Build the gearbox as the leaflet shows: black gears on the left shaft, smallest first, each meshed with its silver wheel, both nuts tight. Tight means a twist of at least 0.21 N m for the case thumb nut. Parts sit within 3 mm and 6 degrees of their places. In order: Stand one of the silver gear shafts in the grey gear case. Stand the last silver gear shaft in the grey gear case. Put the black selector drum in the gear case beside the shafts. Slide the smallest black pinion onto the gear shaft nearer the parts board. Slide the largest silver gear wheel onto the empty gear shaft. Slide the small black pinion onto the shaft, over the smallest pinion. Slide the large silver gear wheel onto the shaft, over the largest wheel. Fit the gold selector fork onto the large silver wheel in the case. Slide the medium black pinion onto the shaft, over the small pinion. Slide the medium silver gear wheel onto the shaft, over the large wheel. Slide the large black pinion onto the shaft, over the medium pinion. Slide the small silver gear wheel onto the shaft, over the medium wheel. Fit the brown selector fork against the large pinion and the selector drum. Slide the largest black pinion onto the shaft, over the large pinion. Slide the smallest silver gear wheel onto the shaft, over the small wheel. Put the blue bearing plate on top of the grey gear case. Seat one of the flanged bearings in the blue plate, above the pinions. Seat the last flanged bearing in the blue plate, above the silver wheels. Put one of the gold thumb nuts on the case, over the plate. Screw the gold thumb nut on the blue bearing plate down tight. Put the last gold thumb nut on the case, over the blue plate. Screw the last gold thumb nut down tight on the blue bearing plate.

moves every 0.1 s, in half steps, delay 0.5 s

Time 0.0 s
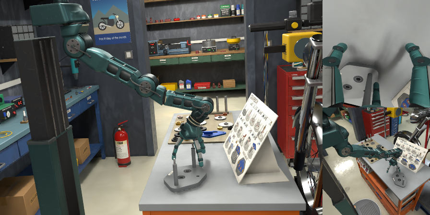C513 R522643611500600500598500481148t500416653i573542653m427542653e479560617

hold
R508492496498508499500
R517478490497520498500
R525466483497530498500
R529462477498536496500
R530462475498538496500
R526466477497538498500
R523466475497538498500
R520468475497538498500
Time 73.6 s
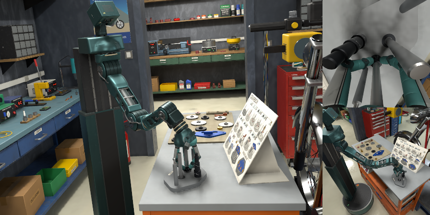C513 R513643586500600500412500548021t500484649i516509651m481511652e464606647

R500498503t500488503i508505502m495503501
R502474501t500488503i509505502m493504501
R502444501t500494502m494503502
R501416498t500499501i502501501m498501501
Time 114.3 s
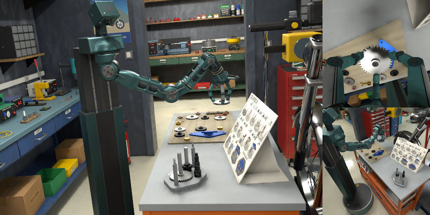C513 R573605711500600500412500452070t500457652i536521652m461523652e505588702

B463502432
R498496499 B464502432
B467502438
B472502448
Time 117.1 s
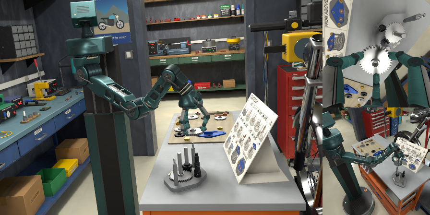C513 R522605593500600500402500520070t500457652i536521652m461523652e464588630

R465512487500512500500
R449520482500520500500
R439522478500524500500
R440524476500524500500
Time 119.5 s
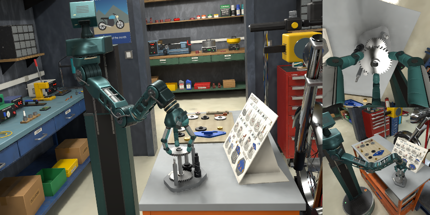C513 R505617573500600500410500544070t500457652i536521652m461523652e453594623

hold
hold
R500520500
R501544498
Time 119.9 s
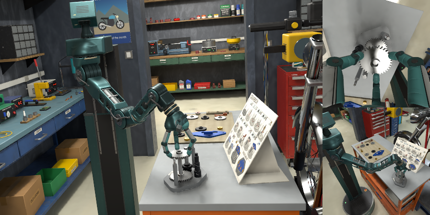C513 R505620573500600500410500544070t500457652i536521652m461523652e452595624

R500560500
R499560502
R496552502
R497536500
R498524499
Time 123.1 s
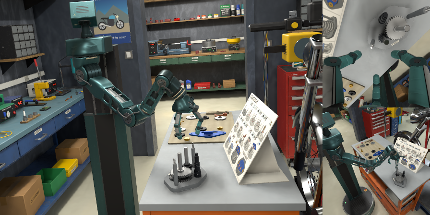C513 R516610602499600499400499500081t500451652i542524652m457525652e460597633

R530512601502462501500t500510497i487492496m513492496
R529514600501460498500t500502500i497498500m503498500
R525516598501460498500t500506499i493496498m507496498
R521516597502462501500t500513496i485491494m515491494
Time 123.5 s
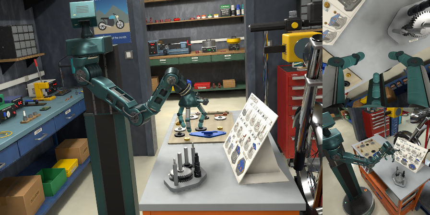C513 R524611624500600499404499471063t500461652i535520652m465520652e465599642

R518518595502462501500t500498501i502501501m498501501
R517518596501462498500i507504503
R513518594501462498500
R509516593500462500500
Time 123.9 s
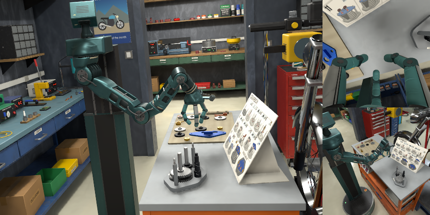C513 R530614646500600499417500444046t500468651i527515651m473516651e469600653

R505516592502462501500
R502518596502460501500
R501520594500460500500
R499520596501462498500
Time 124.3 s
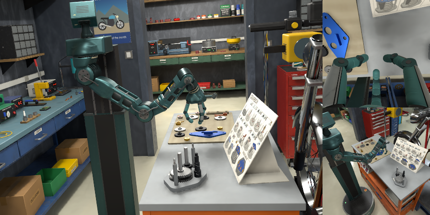C513 R535618667500600499436499423045t500468652i526515652m474515652e472601663

R494522597501462498500
R489524596500462500500
R485526595502462501500
R482524596503462500500
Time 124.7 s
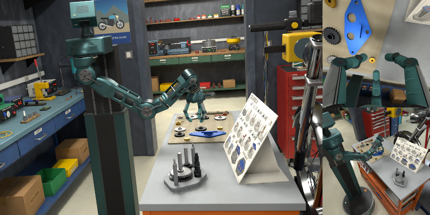C513 R536622687499600499462499408049t500467652i528516652m472516652e474601674

R479524594501460498500
R478522591500460500500
R475522588500462500500
R475522586500462500500
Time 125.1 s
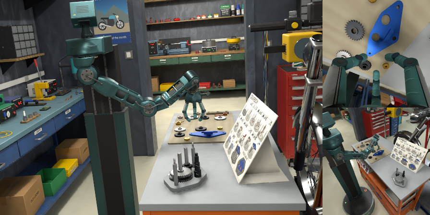C513 R534627708500600499489499401049t500467652i528516652m472516652e474600684

R469522584502462501500
R468518581502462501500
R469516576501462498500
R469516574501460498500
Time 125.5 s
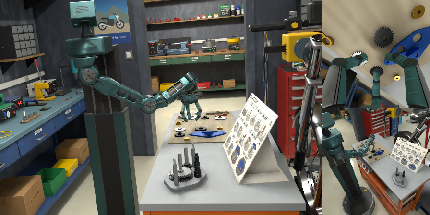C513 R530632728500600499519499402049t500467652i528516652m472516652e473599695

R466516567500460500500
R465512559500462500500
R469508546502470501500
R475506534502478501500
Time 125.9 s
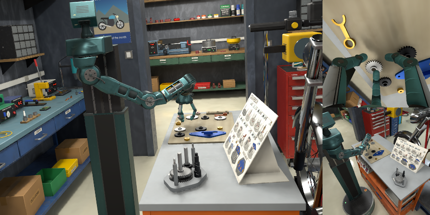C513 R524637747500600499546499411049t500467652i528516652m472516652e472596706

R485502517500488500500
R495500504500496500500
hold
hold
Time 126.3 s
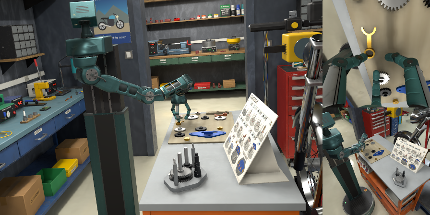C513 R516640761501600499570499428049t500466652i528516652m472516652e471591715

hold
R498514499
R497528498500502500500
R496534499
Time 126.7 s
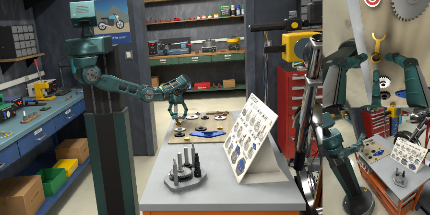C513 R514640764500600500575499434049t500466652i528516652m472516652e470589718

R499528502500502500500
R500516500
hold
R500500500
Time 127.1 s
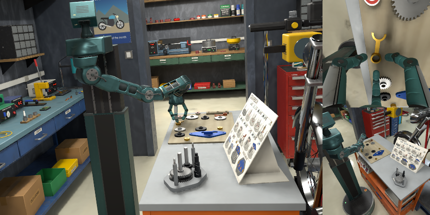C513 R514642764500600500575500434049t500466652i528516652m472516652e470590718

Rt500502500i498499500m502499500
Rt500508500i493496500m507496500
Rt500512500i490494500m510494500
Rt500512500i490494500m510494500
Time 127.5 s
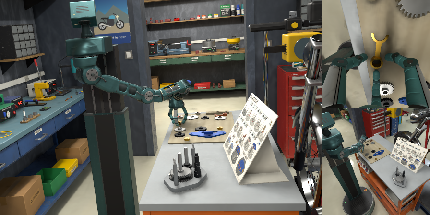C513 R513647764500600500574500433049t500466652i528516652m472516652e469591718

Rt500502499i497498499m503498499
Rt500508496i489493494m510494495
Rt500514493i481489489m518490490
Rt500516492i480488488m519489489
R500496500m519489489
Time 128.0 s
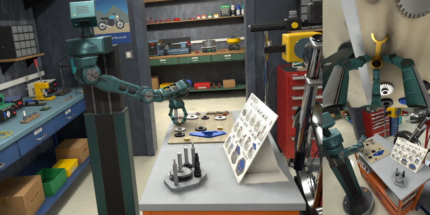C513 R513647764500600500574500433032t500476652i521512653m479512652e469591718

R500480500t500515493
R500462500
R500458500
R498464499t500516493i479488488m520488489
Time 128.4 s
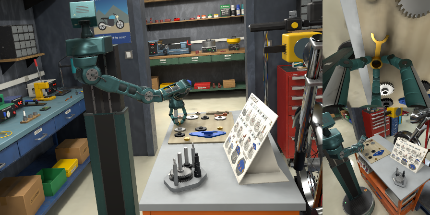C513 R513647764500600500574500433026t500479651i519511651m482510651e469591718

R498478499t500518491i476486486m522487487
Rt500521489i474485483m525485484
hold
hold
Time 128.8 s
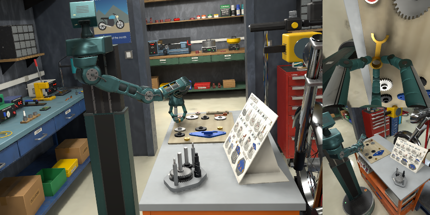C513 R513642764500600500574500433025t500479651i519511651m482510651e469591718

R503500485500514500500
R507500473500528500500
R509502464500536500500
R508502461500538500500
R507500460500538500500
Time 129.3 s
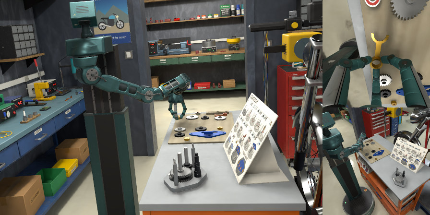C513 R513639763500600500574500433025t500479651i518511651m482510651e470590718

R507498460500538500500
R508498459500538500500
R509500457500538500500
R510498455500538500500
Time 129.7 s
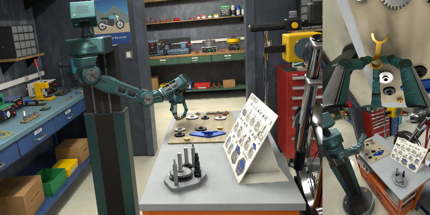C513 R515639759500600499561500421025t500479651i518511651m482510651e468596714

R510496455500538500500
R510498455500540500500
R509498454498540499500
R509498454498538499500i475484483m524485484
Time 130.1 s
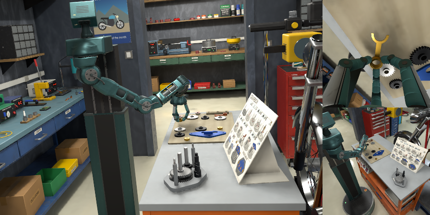C513 R516639750500600500536500407025t500479651i518511651m482510651e466603707

R511498454500538500500i475484483m524485484
R511496454500538500500i475484483m524485484
R510494453498538499500i475484483m524485484
R510496453498538499500i475484484
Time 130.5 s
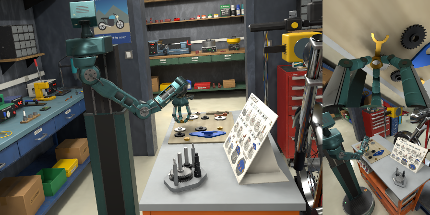C513 R518638740499600500508500400025t500479651i518511651m482510651e464609701

R510498453500538500500i475484484m524485485
R511496454500538500500i475484483m524485484
R513496452500538500500i475484483m524485484
R515498449498538499500i475483483m524485484
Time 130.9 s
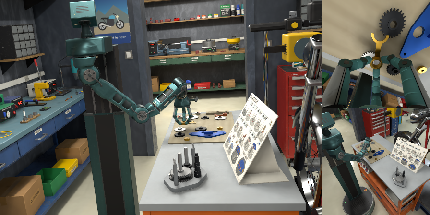C513 R521638730500600500479500402025t500479651i518511651m482510651e461612696

R516500445498538499500i475483484m524485485
R518502441500538500500i475483484m524485485
R520504435500540500500i475483483m524485484
R523508425498538499500i475483483m524485484
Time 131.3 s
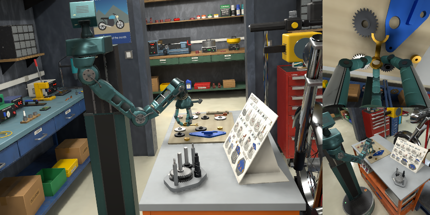C513 R523637720499600500452500412025t500479651i518511651m482510651e460615692

R526510413498538499500i475483483m524485484
R531514404500538500500i475483483m524485484
R533516400500538500500i475483484m524485485
R531518399498538499500i475483484m524485485
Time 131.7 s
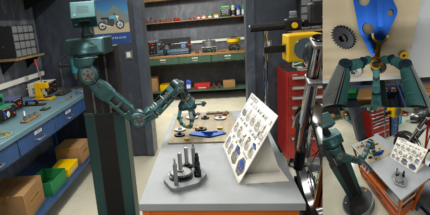C513 R526637708500600500429500430025t500479651i518511651m482510651e459616687

R530518401498538499500i475483483m524485484
R530518408498538499500i475483483m524485484
R527518418498536499500i475483483m524485484
R522518439498530499500i475483484m524485485
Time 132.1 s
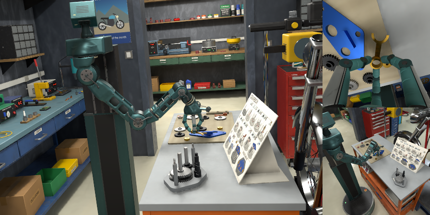C513 R532639690500600500411500453025t500479651i518511651m482510651e460616680

R513518458498520499500i475483484m524485485
R505522479498510499500i475483483m524485484
R500522493t500516492i481486488m518488489
R500512500t500505498i493495497m507496497
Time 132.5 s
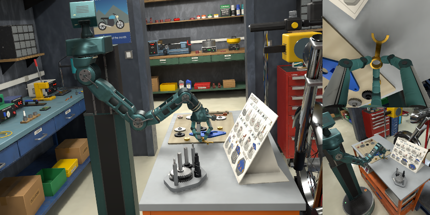C513 R538643668499600500402499481025t500479651i518511651m482510651e462614672

R500502500500500500500t500499500i501500500m499500500
Rt500499500
R500496500t500499500i501501500m499501500
R497488500t500498500i501501500m499501500
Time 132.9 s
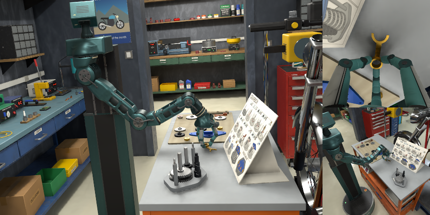C513 R542648658499600500400499497025t500479651i518511651m482510651e463612669

R497478500t500494500i505503500m495503500
R499476502t500491500i507504500m492505500
R502478501500496500500t500493501m493504501
R502488501500480500500i504502501m495503501
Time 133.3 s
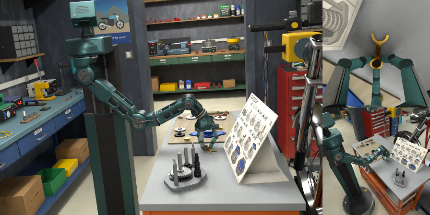C513 R542649658499600500400499497029t500477651i520512652m481511651e463613669

R500494500500460500500
R497500500500440500500
R500500500500426500500
R500500500502420501500
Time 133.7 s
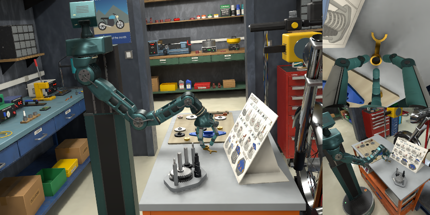C513 R541646658500600500400500497040t500471652i525514652m476514651e463612669

R501498498502420501500
R501500498500420500500
R501500498501420498500
R500498500500420500500
